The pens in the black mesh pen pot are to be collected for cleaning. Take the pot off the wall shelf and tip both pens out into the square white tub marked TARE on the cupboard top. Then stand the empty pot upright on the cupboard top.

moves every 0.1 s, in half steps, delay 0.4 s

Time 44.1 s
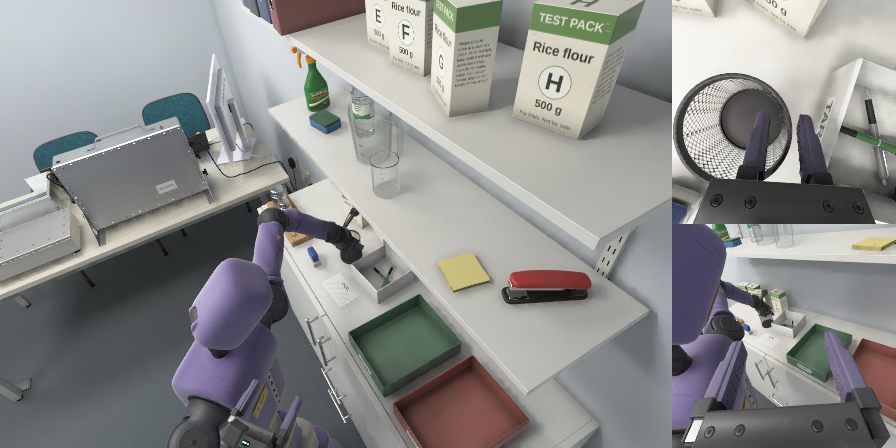C543 R456658322538507592592504462068e428705258 L488758492542581540570499428025e433682450

L472448474499500501500
L468438470497500503540
L469438469497500503535
L473442473497500503500
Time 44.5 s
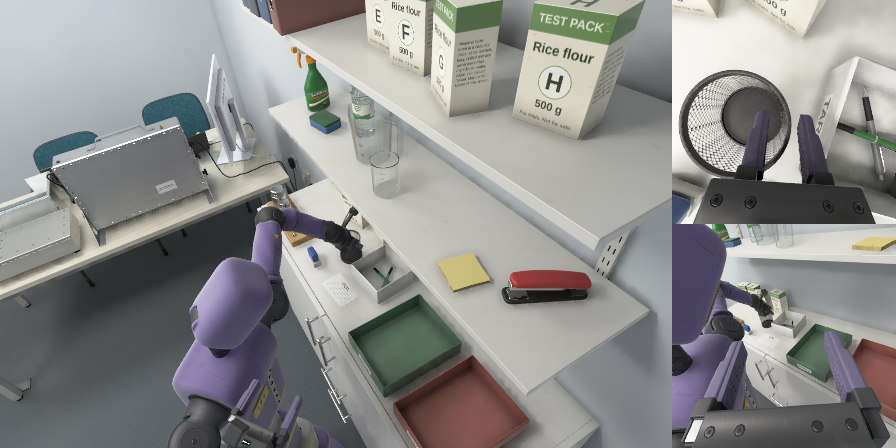C543 R456658322538507592592504462068e427705258 L486754490542581541570500429025e429678449

L479454479
L484468485
L491484492
hold
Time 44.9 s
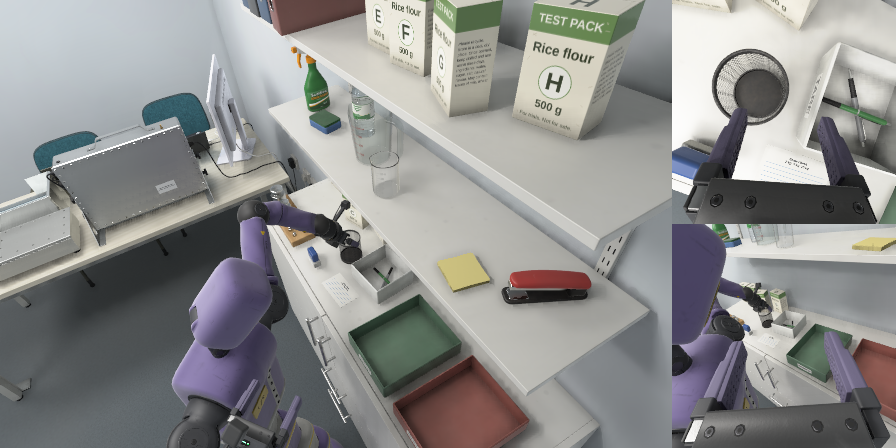C543 R456658322538507592592504462068e428705258 L480740484540583539570500429068e422667443

hold
hold
hold
hold
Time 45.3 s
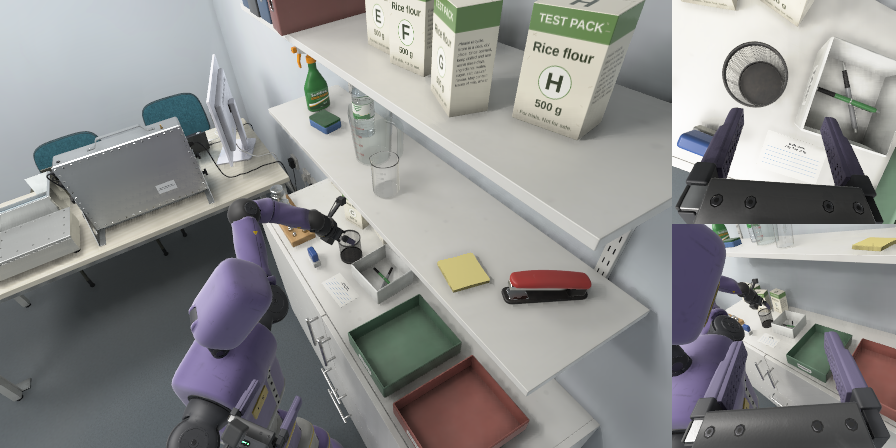C543 R456658322538507592592504462068e428705258 L478736482540583539570500429068e419664441

hold
hold
hold
hold
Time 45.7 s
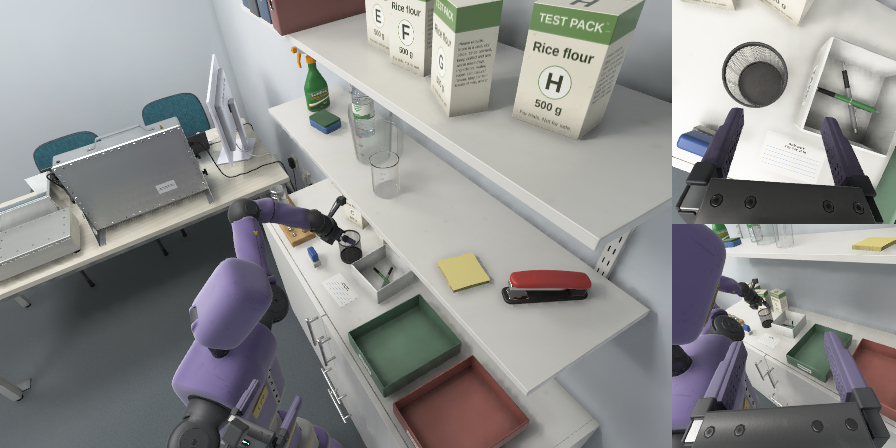C543 R456658322538507592592504462068e428705258 L478736482540583539570500429068e419664441

hold
hold
hold
hold
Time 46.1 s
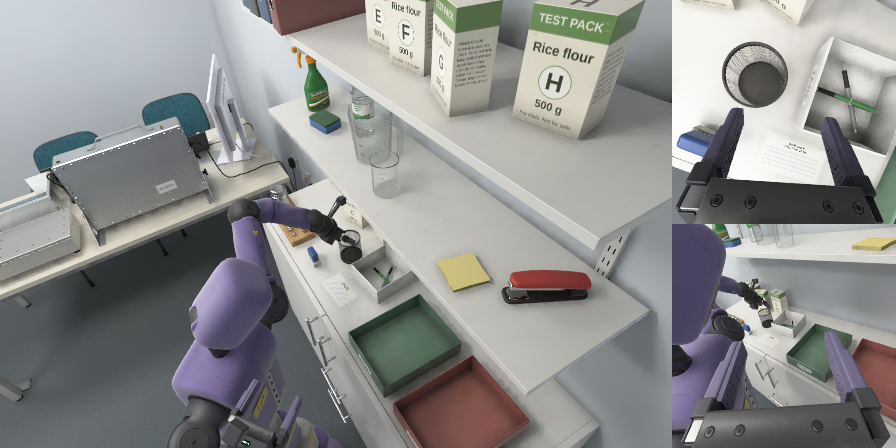C543 R456658322538507592592504462068e428705258 L478736482540583539570500429068e419664441

done
